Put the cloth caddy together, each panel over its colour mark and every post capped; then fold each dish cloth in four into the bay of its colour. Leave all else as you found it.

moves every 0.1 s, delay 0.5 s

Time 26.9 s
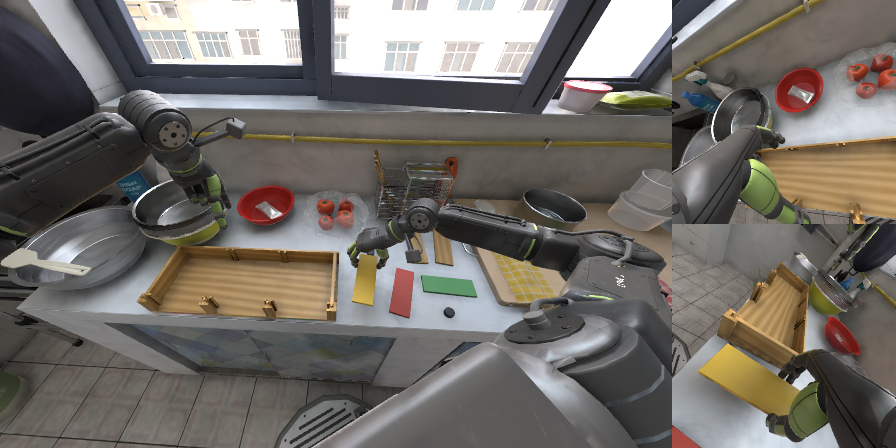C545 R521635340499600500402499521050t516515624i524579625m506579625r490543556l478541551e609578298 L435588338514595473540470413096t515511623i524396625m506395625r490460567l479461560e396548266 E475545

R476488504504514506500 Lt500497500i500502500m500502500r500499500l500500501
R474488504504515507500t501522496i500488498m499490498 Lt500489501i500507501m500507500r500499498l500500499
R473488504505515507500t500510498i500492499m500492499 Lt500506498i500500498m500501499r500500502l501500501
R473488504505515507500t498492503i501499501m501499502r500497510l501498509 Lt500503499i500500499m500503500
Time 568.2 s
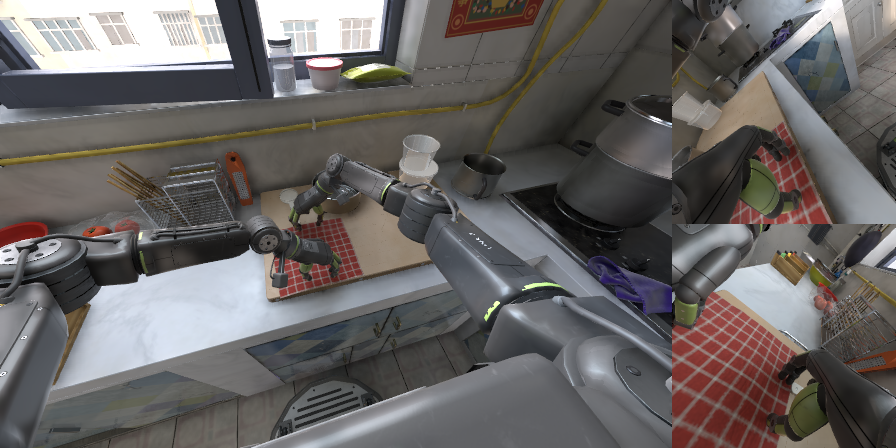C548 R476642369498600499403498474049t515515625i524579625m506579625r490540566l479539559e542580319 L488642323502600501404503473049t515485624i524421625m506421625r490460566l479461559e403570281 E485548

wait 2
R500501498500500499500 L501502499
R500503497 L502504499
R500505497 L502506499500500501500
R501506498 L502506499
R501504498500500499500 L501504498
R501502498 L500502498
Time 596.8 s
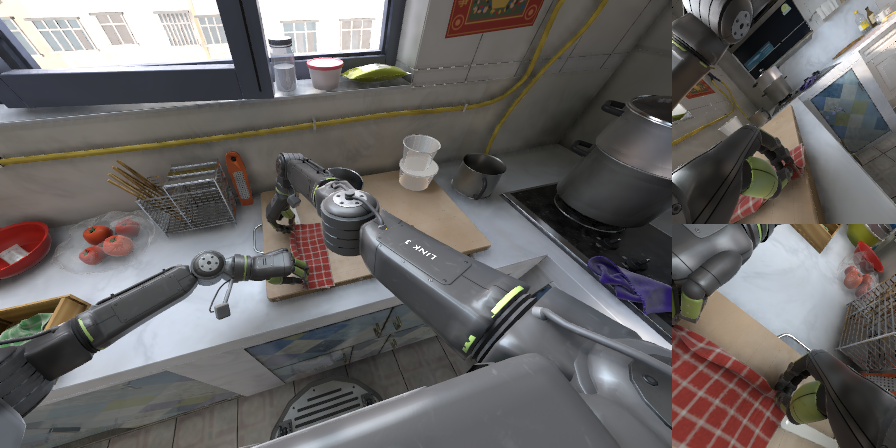C548 R462641365531595509409533476000t517545622i523557625m508554624r490543556l478541551e508571309 L475641319546588513416548476000t516454621i523440626m505443624r490457556l478458551e387594252 E485548

R501497497t500489500i500510500m500510500l500500502 L499498499t500509500i500492500m500492500l500500501
R503495498t500492500r500500502 L499497499t500501500i500497500m500498500r500500502
R504491499500500501500r500500502 L499494499t500507500i500492500m500492500r500500502
R503488498499500502500i500502500r500499501 L499491499t500505500
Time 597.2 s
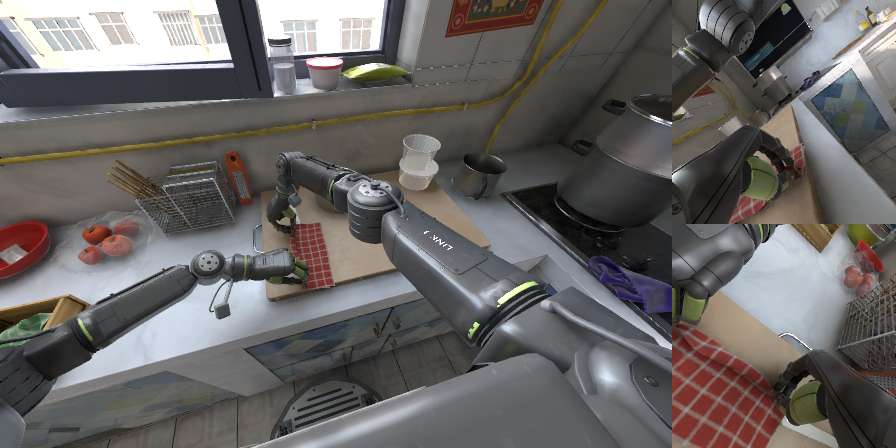C548 R462640365531595509409533476006t516537623i523558625m506558625r490541563l479539557e516571314 L475640318546588513416548476005t516462624i523442625m506443625r490459563l479461558e386594251 E485548

R502486498499500503500r500499501 L498487499
R502486497499500503500 L498485498e496490502
R503485497500500503500 L499485498
R503485497500500503500 L499486499
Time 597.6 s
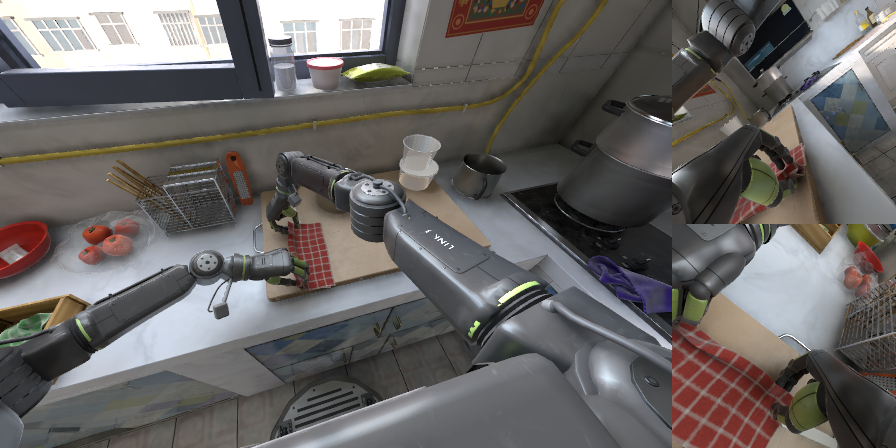C548 R463639365531595509409532476027t515526624i523568625m506568625r490541565l478539560e519570315 L474640318546588513416548476017t515470625i524437626m506437625r490459565l478461560e386593251 E485548

R503487498499500502500 L500487498
R502490498 L500489499
R502494498500500501500 L500494499
L501497499
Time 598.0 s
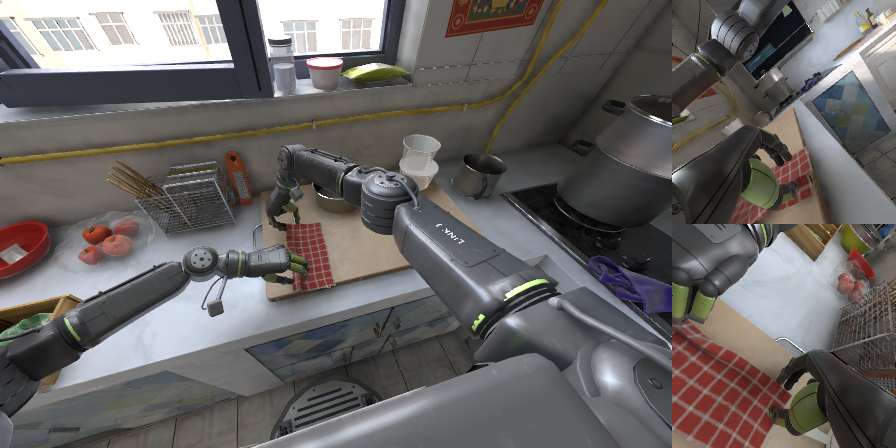C548 R463633364527596508407528475030t515525625i523569625m506569625r490540566l478539560e525568318 L473634318546588513416548476028t515475625i524431626m506431625r490459566l478461560e384589251 E485548

R502499499
hold
hold
hold
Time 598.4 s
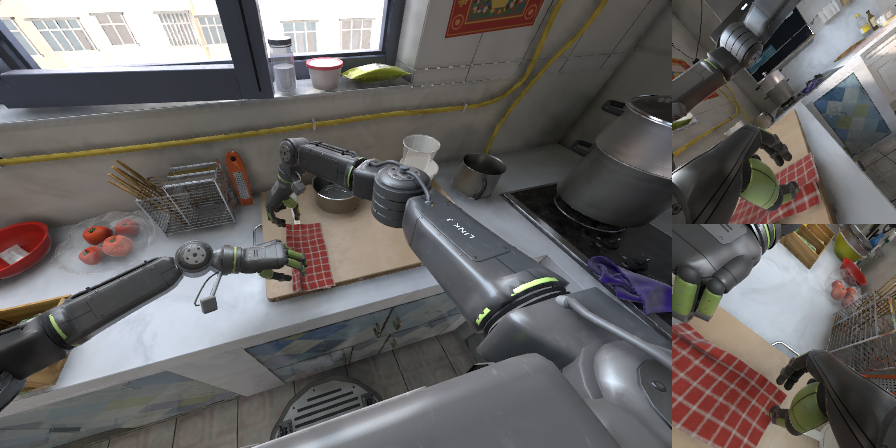C548 R463629364525597507407526475030t515525625i523569625m506569625r490540566l478539560e528567320 L472630318546588513416548476029t515475625i524431626m506431625r490459566l478461560e383587251 E485548

R501499499
hold
R501499499
R501499499
hold
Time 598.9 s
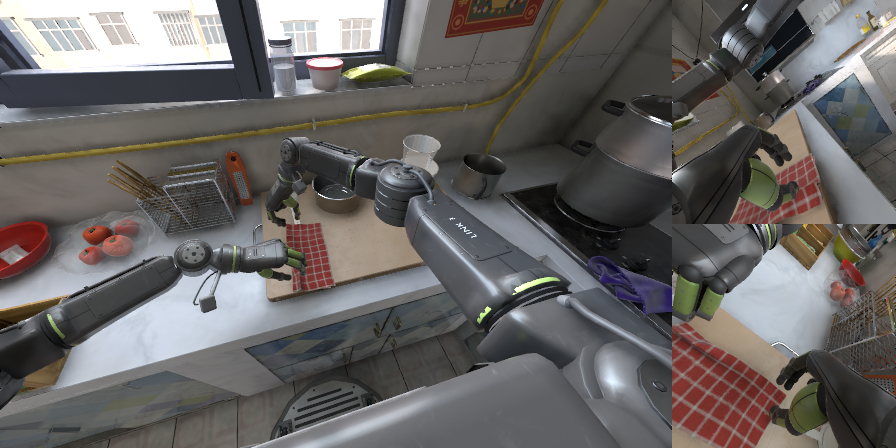C548 R463629364525597507407526475030t515525625i523569625m506569625r490540566l478539560e528567320 L472630318546588513416548476029t515475625i524431626m506431625r490459566l478461560e383587251 E485548

hold
R504498499500501501500 L503500501
R507498499499502502500 L506502504
R511497500499503503500 L511504508
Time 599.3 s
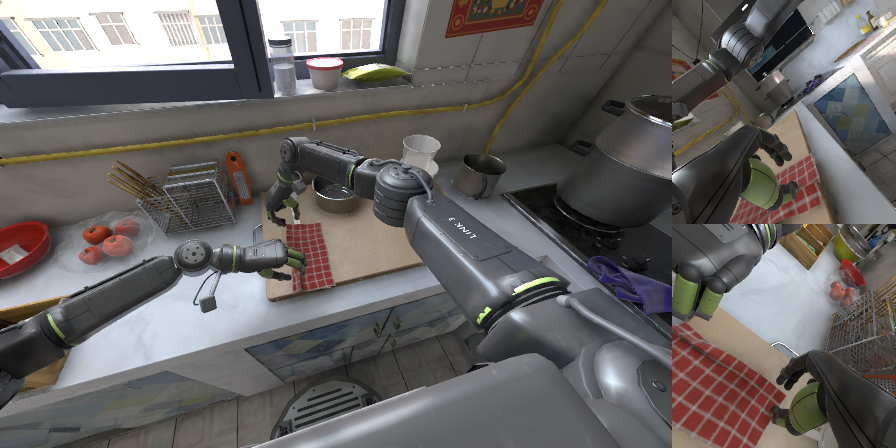C548 R463630364525597507407526475030t515525625i523569625m506569625r490540566l478539560e528567319 L472630318546588513416548476029t515475625i524431626m506431625r490459566l478461560e383587251 E485548

R513496501500505504500 L514506511500500499500
R515496501500505505500 L514506513
R515496500499505505500 L513506513501500499500
R515496500499505505500 L513506512
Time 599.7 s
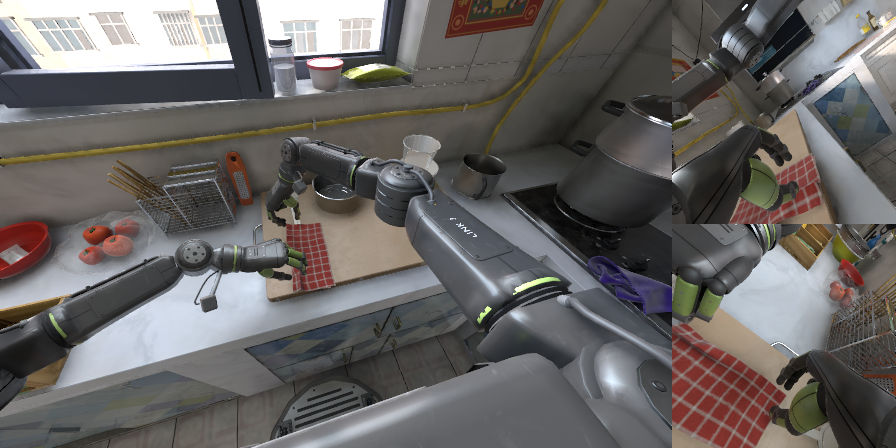C548 R464629364524597506406524476030t515525625i523569625m506569625r490540566l478539560e530567320 L473631319546588513416548476029t515475625i524431626m506431625r490459566l478461560e384588252 E485548

R514496500499505505500 L513506511e513504513
R515496500499505504500 L510506509
R515496501500505504500t500498499i500502500m500501500 L506507506
R515496501500505505500 L502508501
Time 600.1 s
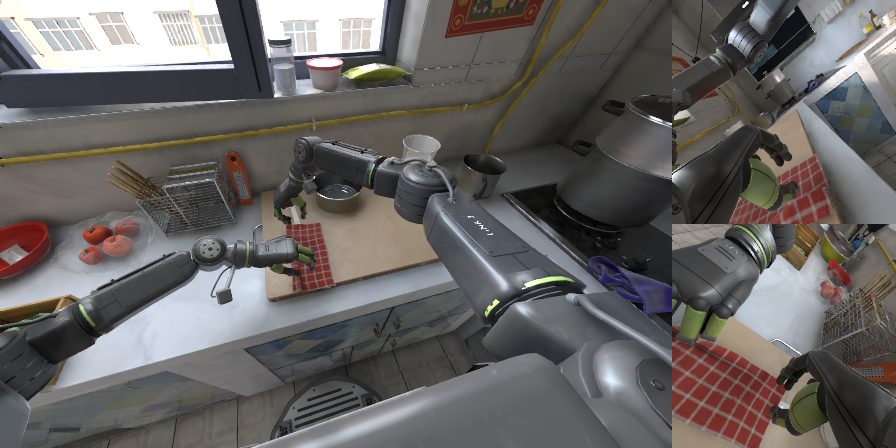C548 R469628364518598504403518483030t515525625i523569625m506569625r490540566l478539560e541568322 L479634324548587513416549477029t515475625i524431626m506431625r490459566l478461560e389592257 E485548

R515496500499505505500t500498500m500501500 L498507499
R514497500499505504500 L495504498
R513497500499506504500 L493502498
R512497498499506504500 L491501497
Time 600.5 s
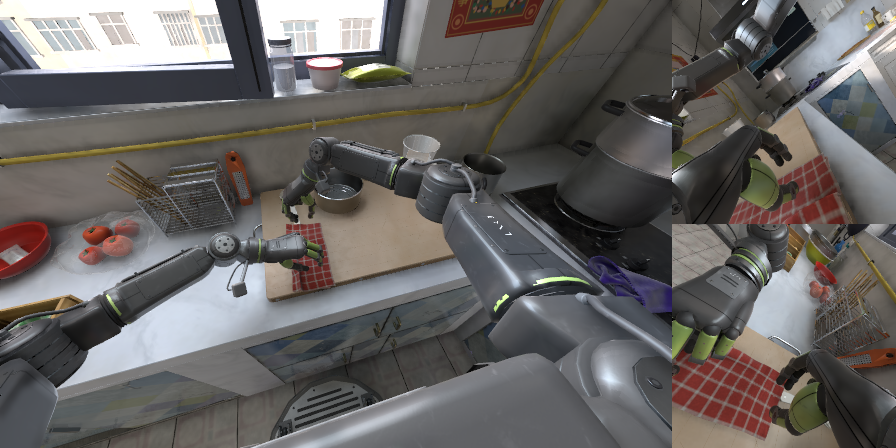C548 R475627365512599502401512490030t515525624i523569625m506569625r490540566l478539560e551569323 L482637328548587513416550477029t515475625i524431626m506431625r490459566l478461560e393594261 E485548

R511498497499507504500 L490500496
R510499496499507503500 L491499496
R509499496498507503500t500499500i500501500m500502500 L491499496
R509499497498507503500 L491499496
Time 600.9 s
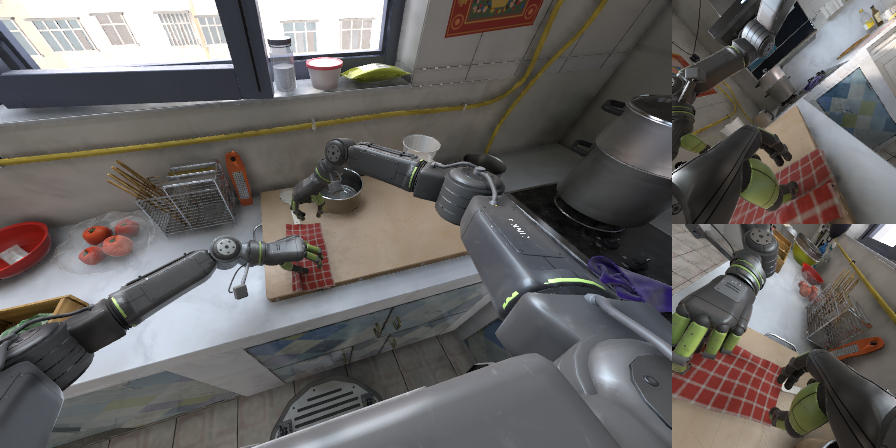C548 R480626366505600501400505498033t515523624i524571625m506570625r490540566l478539560e561570322 L481639328548587514416550477029t515475625i524431626m506431625r490459566l478461560e393595260 E485548

R509499497498507503500i500501500 L490499497
R509499497499508503500 L490499497
R510500496499508503500 L490498497
R510500496499507503500 L491497496
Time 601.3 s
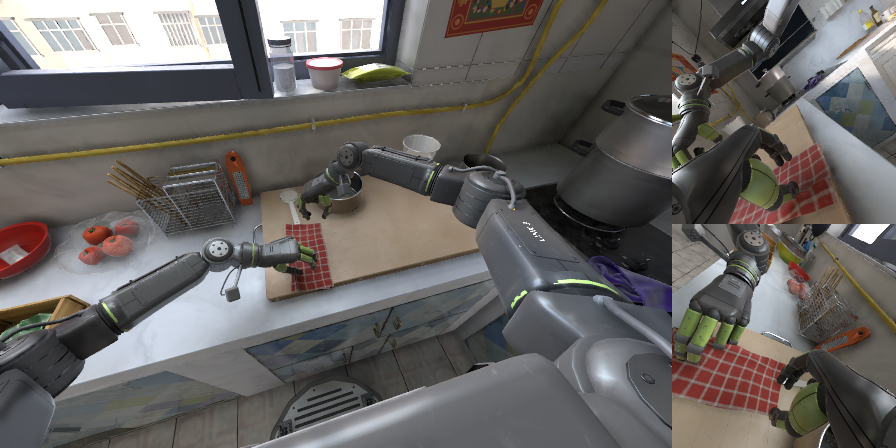C548 R484626365500600498400500508034t515522624i524571625m506571625r490540566l478539560e568571320 L477640327548587514416550477029t515475625i524431626m506431625r490459566l478461560e391595257 E485548

R509499496498507503500 L491495497e495495497
R509498496498507503500 L491493497499499500500e494493498
R509498496499507504500t501497500i500503500m500503500 L490492497498497500500e492492496
R509499496499507503500 L489492498496494501500
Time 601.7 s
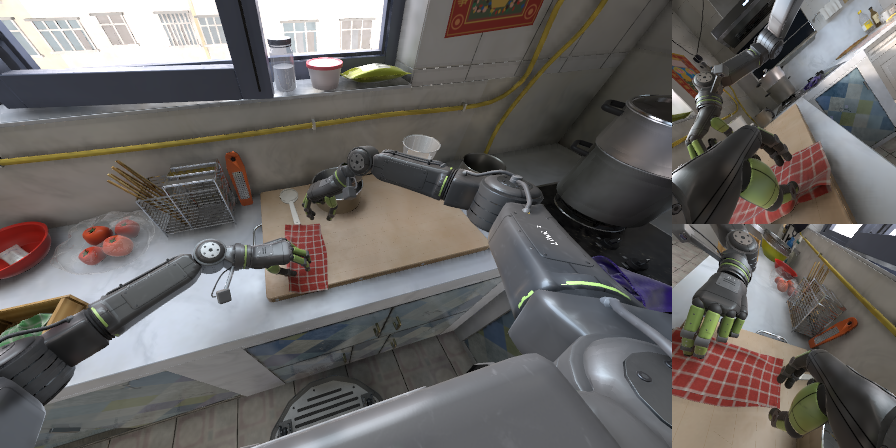C548 R489626363494600496402495521036t514522624i524572625m506572625r490540566l478539560e575572318 L472639326548587514416550477028t515475625i524431626m506431625r490459566l478461560e389595255 E485548

R509499496498508503500t500497500 L488490499495491502500t500505500i500496500m500496500
R509500496498508503500 L487488501494489502500
R510500496498507503500 L487488501494489502500
R510499496499507503500 L488488501494489502500
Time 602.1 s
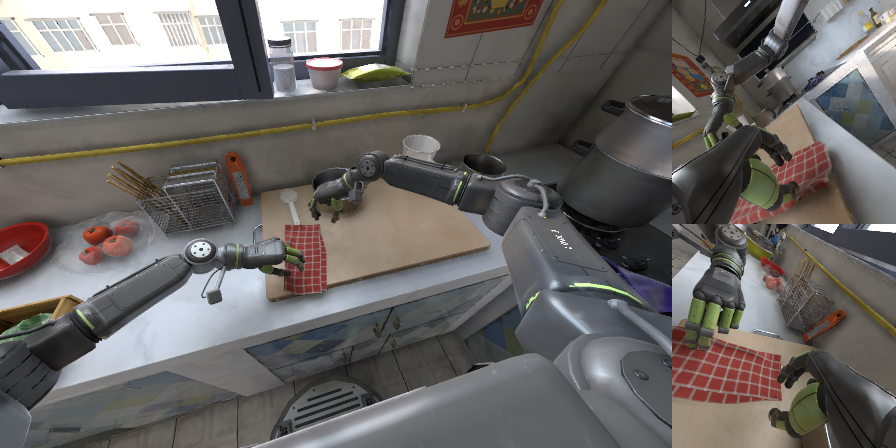C548 R492626362489599495405491530037t515521624i524573625m506573625r490540566l478539560e582572316 L468637325547587513417549474029t515475625i524431626m506431625r490459566l478461560e386592252 E485548

R508499496499507503500 L488489500494489502500
R506500496499506502500 L490491500495491502500
R505499497499504502500 L494494499497495501500
L497497499498498500500
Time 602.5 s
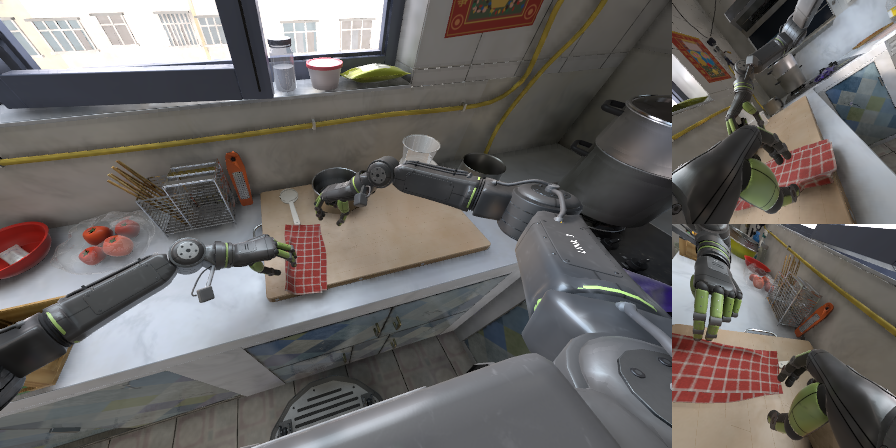C548 R496626361484599494410488541042t515519624i524575625m506575625r490540566l478539560e588572313 L462633325543589513421544458037t515479625i524428626m506427625r490459566l478461560e381586250 E485548

L499499499499499500500
hold
hold
R500499499
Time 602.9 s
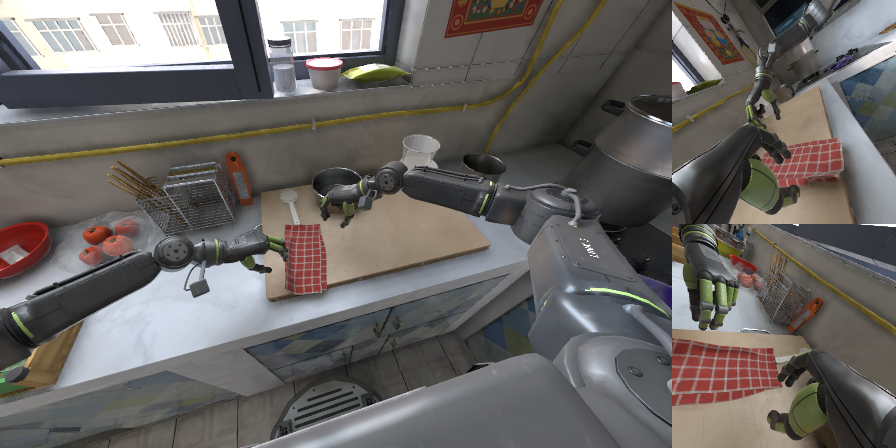C548 R498626360480598494414486549042t515518624i524575625m506575625r490540566l478539560e592572311 L458630326539591511426539445037t515480625i524427626m506427625r490459566l478461560e378579249 E485548

hold
hold
R499499500
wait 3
R500499498500501500500 L500499500499499500500
R499500497499503501500 L500499501499497500500
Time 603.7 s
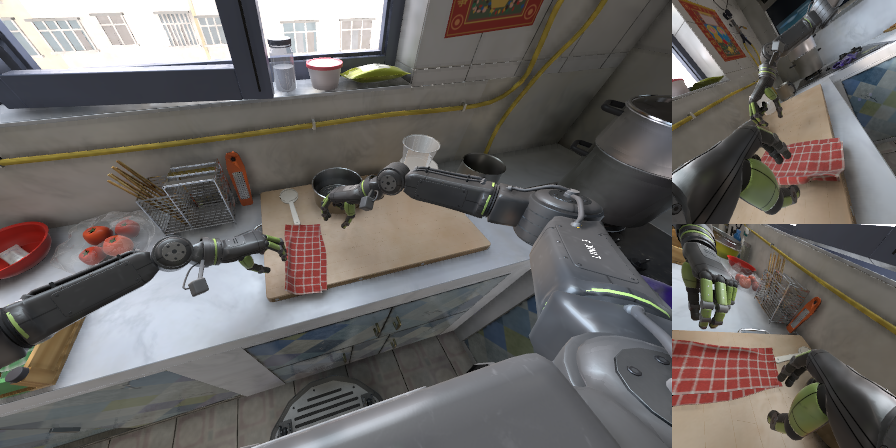C548 R498626360480598494414486549042t515518624i524575625m506575625r490540566l478539560e592572311 L458630326539591511426538444037t515480625i524427626m506427625r490459566l478461560e378579249 E485548

R499500495498507501500 L500499502498493499500
R499501494498509502500 L500499503496490499500
R499500494498510503500 L500499504495489499500e499483508
R499501493497511503500 L500499505495489499500t500502500i500498500m500498500
R499501492497512502500 L500499505495488499500
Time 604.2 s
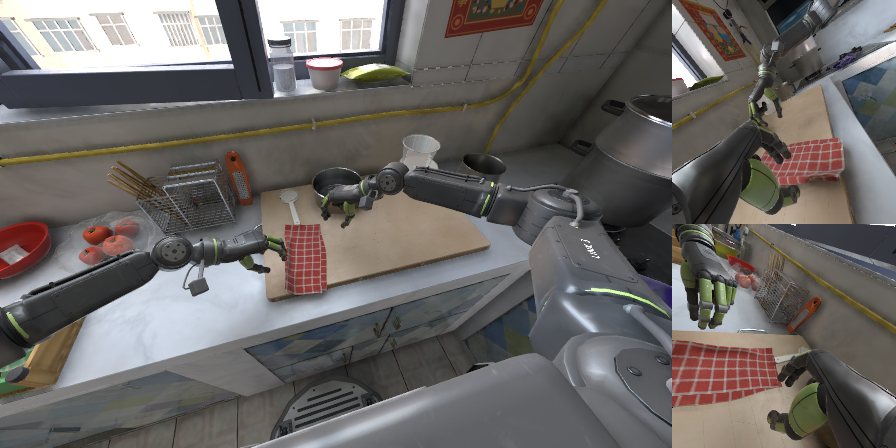C548 R498626360480598494415486550042t515518624i524575625m506575625r490540566l478539560e592573311 L458630326539591510427538443037t515480625i524427626m506427625r490459566l478461560e378578249 E485548

R498501492497512502500 L500500504495488499500
R498500493498511502500 L500499504495489498500e503481511
R499500493498511502500t500498500i500502500m500502500 L500499503494489498500e501503501
R499501493497511503500 L501500503494489499500
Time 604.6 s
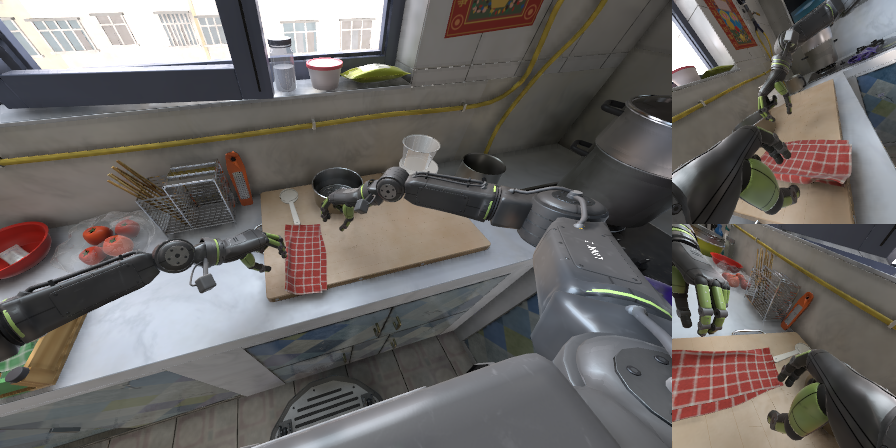C548 R497627358476597493423485562042t515518624i524575625m506575625r490540566l478539560e594573309 L458630328539591511437535431037t515480625i524427626m506427625r490459566l478461560e377572252 E485548

R498501493497511503500 L500500505495488499500t500502500i500498500m500498500
R498502493497511502500 L499499506495487499500
R498502493497511502500 L499499505495488499500m500499500
R498501493498511503500 L500499505495488498500
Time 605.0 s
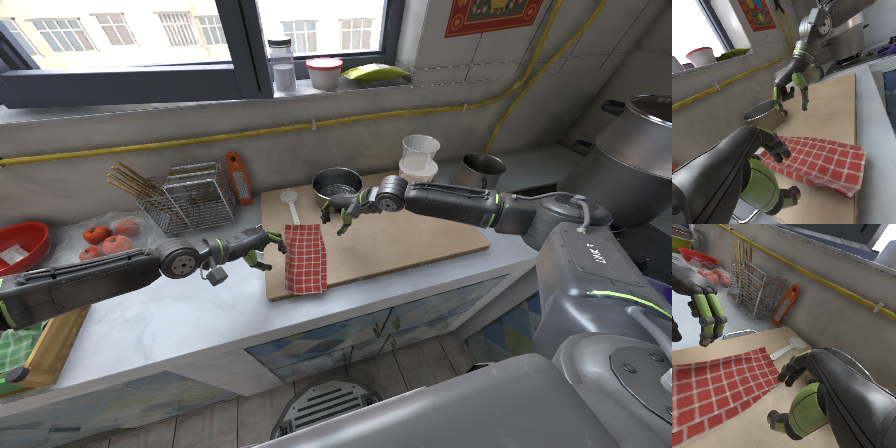C548 R496628355471596494437485576043t515518624i524575625m506576625r490540566l478539560e595575308 L457630330540591510452530418041t515481625i524425626m506425626r490459566l478461560e377566255 E485548

R498502492497512503500 L500500505495488498500
R498502492497512502500 L500500505495488499500
R498502493497511502500 L500499505495488499500t500502500i500498500m500498500
R498502493497511502500 L499499505495488499500
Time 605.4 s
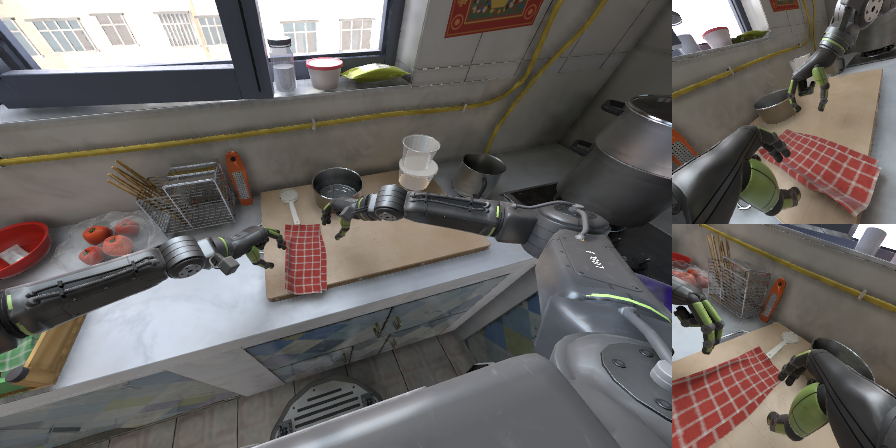C548 R496628353466594495451487586046t515517624i524577625m506577625r490540566l478539560e596579306 L457630333539591509468523408044t515483625i524424626m506423626r490459566l478461560e378574253 E485548

R498502493497511502500t500498500i500502500m500502500 L500500505495488499500
R497502492498510502500 L501501505495489499500
R497503493498509502500 L501501505496490499500
R494505494499506501500 L504503505497493499500
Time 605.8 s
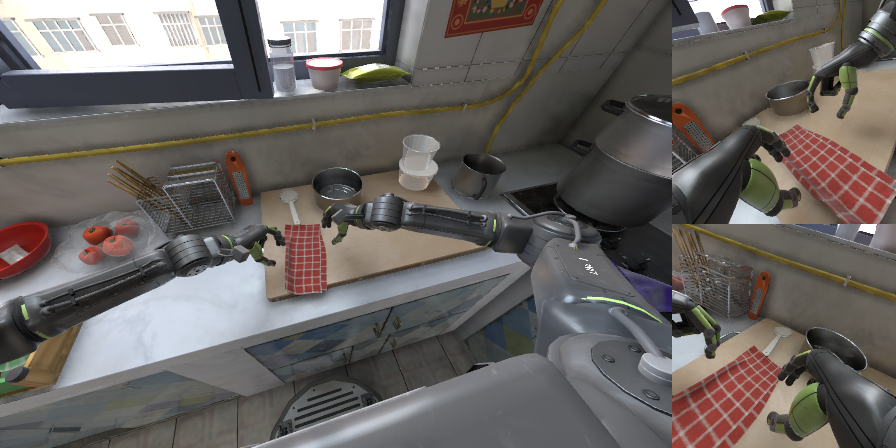C548 R495629350463593497465489593046t515517624i524577625m506577625r490540566l478539560e595584305 L457631335540591509483517403044t515483625i524423626m506423626r490459566l478461560e380579254 E485548

R492507496500503501500e492505503 L506506505498496500500
R492508496e492504503 L509508505
R491507496500500500500 L510508505
R491508495 L509508504
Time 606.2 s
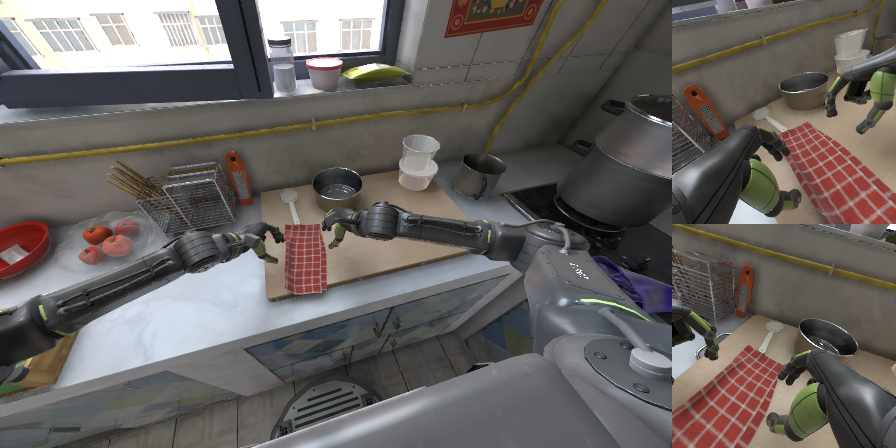C548 R493631347459591500482492598049t515515624i524578625m506579625r490540566l478539560e593588304 L457631338540591509502509400048t514485625i524422626m506421626r490459566l478461560e383583256 E485548

R491508495 L508508503
R493505497 L507506502e506503505
R495503498 L505503501e504500504
hold
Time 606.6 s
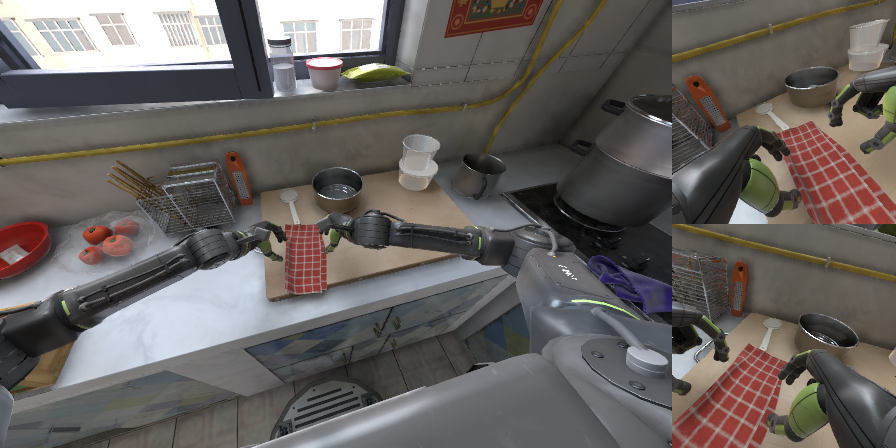C548 R490634346458591501485492599049t515515624i524578625m506579625r490540566l478539560e589590305 L460634340540591509506507400048t514485625i524422626m506421626r490459566l478461560e387585259 E485548

hold
L500499499
hold
hold
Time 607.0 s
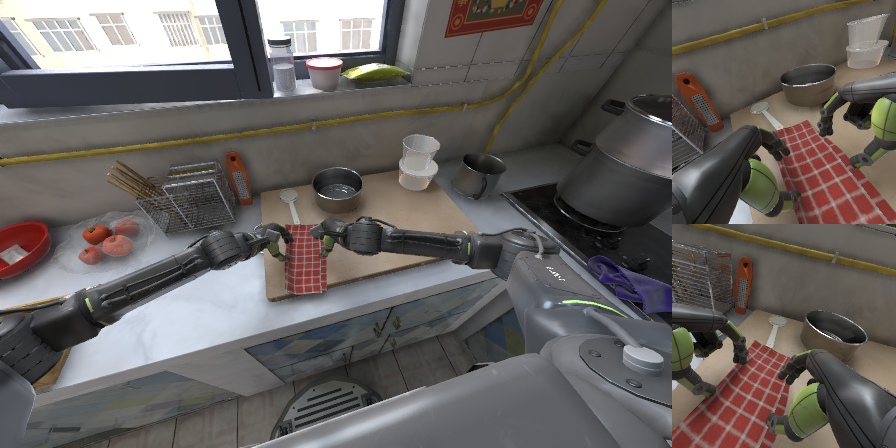C548 R487637345458591500485493599049t515515624i524579625m506579625r490540566l478539560e586593305 L463638342540591509506507400048t514485625i524422626m506421626r490459566l478461560e389587261 E485548

R499500499500500499500 L501500499
R497502498 L503502499500500501500
R495504498500500498500 L504504499500500502500
R495506498500500497500 L505505499500500502500
R495506498 L505505499500500502500
R496506498500500498500 L504505499500500502500
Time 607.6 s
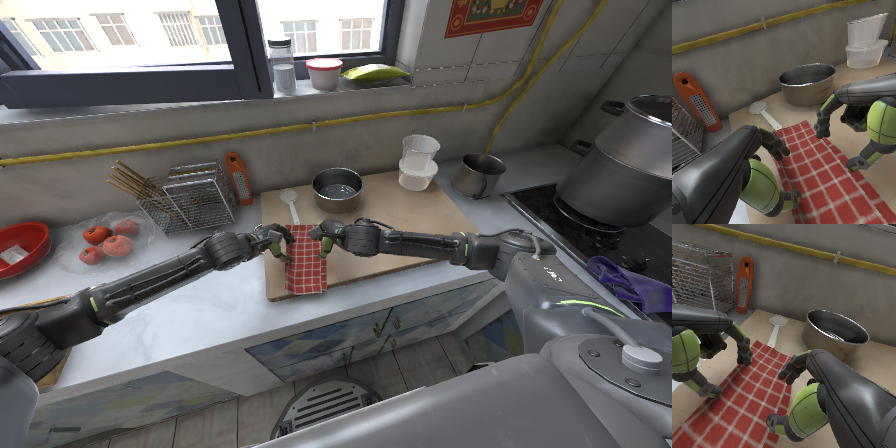C548 R486638345459591500485493599049t515515624i524579625m506579625r490540566l478539560e586593305 L464638342540591509506507400048t514485625i524422626m506421626r490459566l478461560e389588261 E485548

R498506498 L502506499
R499505499 L500506499
R500504499 L500505499
R500503499 L500504499
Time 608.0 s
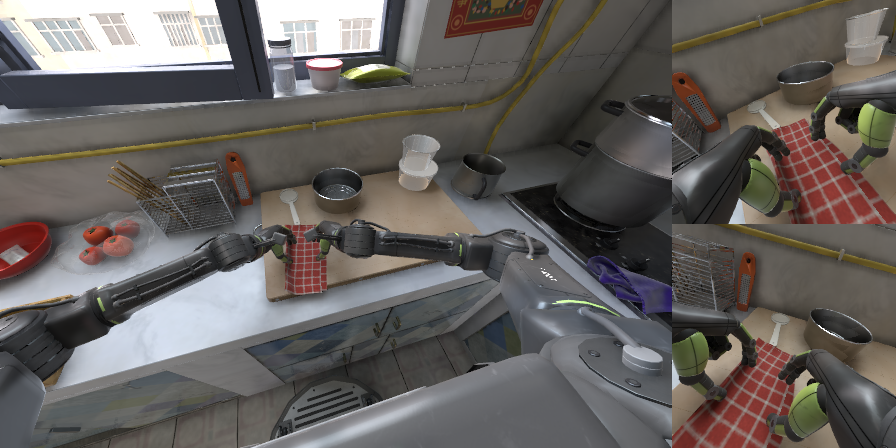C548 R485640344461592500484493599049t515515624i524579625m506579625r490540566l478539560e583595306 L465640342538592509506507400048t514485625i524422626m506421626r490459566l478461560e391589263 E485548

R501502499 L500503499
R501501500
hold
R500501500
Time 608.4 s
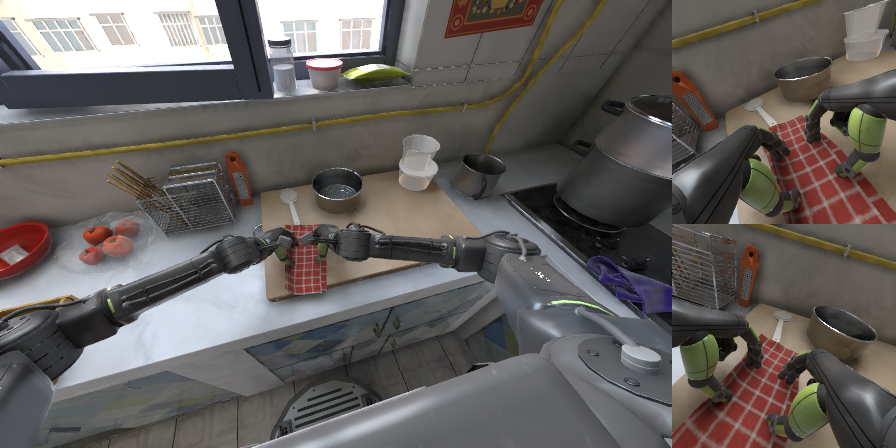C548 R484643344463593500484494599049t515515624i524579625m506579625r490540566l478539560e582596306 L466643342536593509505507400048t514485625i524422626m506421626r490459566l478461560e392590263 E485548

L500503499
hold
Rt500502500i500498500m500498500 Lt500499500i500501500m500501500
R500501499t500507500i500497500m500497500r500500499 Lt500498500
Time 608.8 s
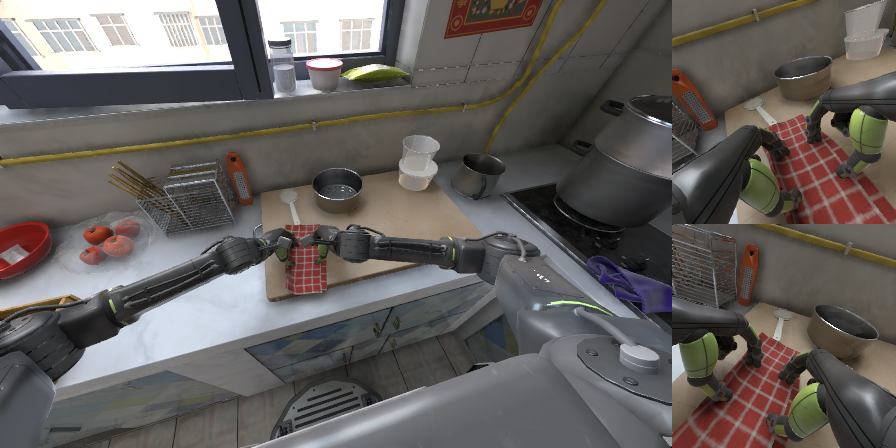C548 R484644344463593500484494599049t515515624i524579625m506579625r490540566l478539560e582596306 L466644342537593509505507400048t515485625i524422626m506421626r490459566l478461560e392591263 E485548

R501502498t501514498i500494499m500494499r500500497l500500497 L501502498t499497500i500503500m500503500
R501502497t501524495i499489498m499489497l501500497 L501502497t500492499i500505499m500504499
R501501496t501525493i499487498m499487497r500500497 L501502497t500481497i499509498m500509498r500500497l500500497
R501501496t501516496r500500497l501501498 L500501497t502471493i499514497m499514496l501500497
R501500497t500504500m500495500l500500498 L499500497t501475492i499513497m499513496r500500497
R501500497t499496503i500500501m500499501r500500499 L499499496t501487496i499509499m500509498r500500497l501499498
R501499497t499488504i501504502m500503502r500500502l500500502 L500499496t499500501i500503500m500503500r500500498l500500498
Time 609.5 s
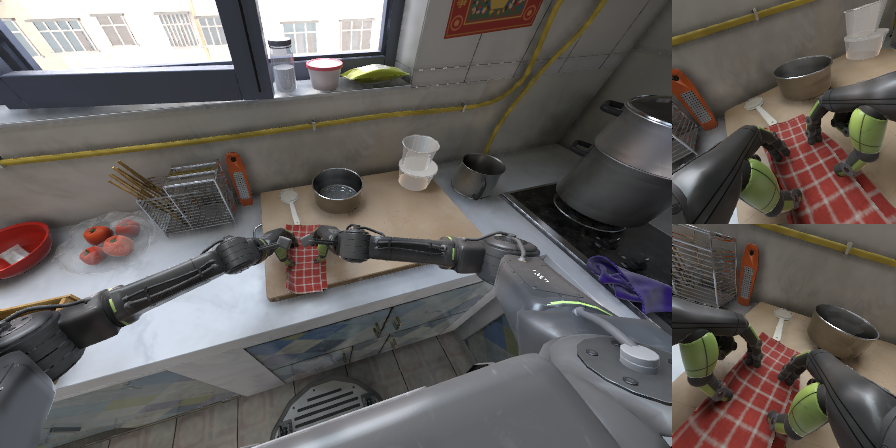C548 R484644344463593500484494599036t516524624i524574625m507575624r490540564l478539558e582596306 L466644342537593508505507400045t516483624i524424626m506423626r490459566l478461560e392591263 E485548

R501500497500500500500t498484504i501507502m500505503r500501504l500500503 L500499497t499505503i500500501m500500501l500500499
R501500497i501504501m500503502 L500499497t499511504i501496501m500497502r500500502l500500502
R501500497m500502502r500500502l500500502 Lt498516505i501493502m500494503r500499504l500500503
R500501497t500498501i500498500m500500502r500500502 L500499498t499512504i501495502m500496503
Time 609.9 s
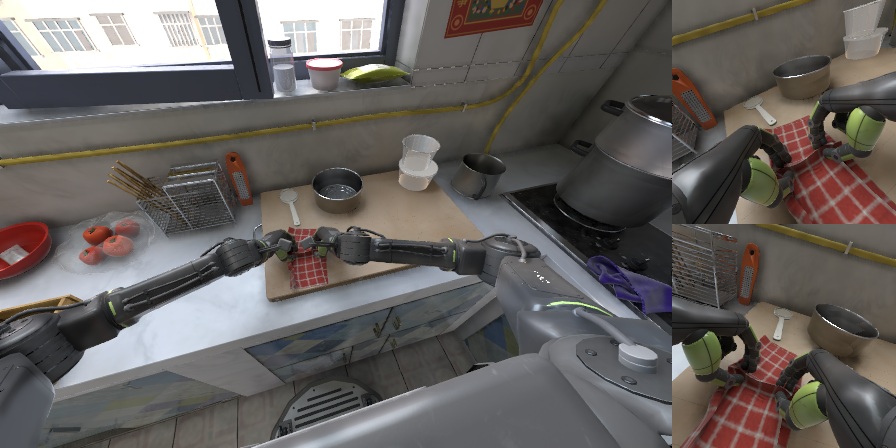C548 R484644343463593500484493599007t517542620i523563623m506565622r490540561l479540555e582597305 L466644341536593509505507400002t517456618i523439622m506437622r490459563l479461557e392591262 E485548

R500501497t500505500i500499500m500500501r500500501 L500500497t499507502r500500502l500500502
R500501496t501512498i499496499m500497499r500500498l501500499 L500500497t500502500i500502500m500500501r500501502l500501502
Rt502520494i499492498m500492497r500500497l501500497 L500501497t499500500i500502500r500501501
R500501496t502524491i499488497m499488496r500500497 L501501497t499498500i500503500m500503500
